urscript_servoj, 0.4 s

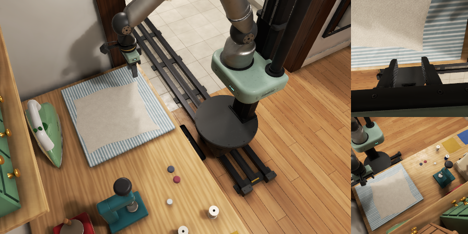R joints 12 23 7 99 -3 58 -4, 545 -61 125, 0 0 -100, 0 -100 0, 42. Torso joints 403. Camera 753 709 916, -26 -50 -82, -88 48 -1
servoj([0.2163, 0.4061, 0.1233, 1.7286, -0.0594, 1.0113, -0.0734])
rq_move(158)
set_torso([0.403])

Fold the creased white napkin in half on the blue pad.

servoj([0.2328, 0.4996, 0.1089, 1.7216, -0.0695, 0.9191, -0.0958])
